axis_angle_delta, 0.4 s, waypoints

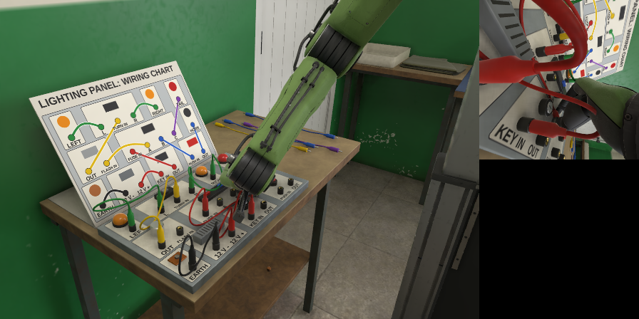R 48 -490 853, -69 12 -71, -18 -98 1, 2, tips 15 35 125, 16 60 126, 6 44 74, -10 40 66. Camera 697 -128 1332, -76 -46 -47, -52 85 1

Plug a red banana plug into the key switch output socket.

position: -0.1 0.0 0.0; rotation: 0.20 0.31 0.93 0.1; gripper: 0.0; thumb: 0.4 3.0 -1.3; index: 0.6 -3.0 -1.4; middle: 0.0 0.0 -0.3; ring: 0.0 0.0 -0.3
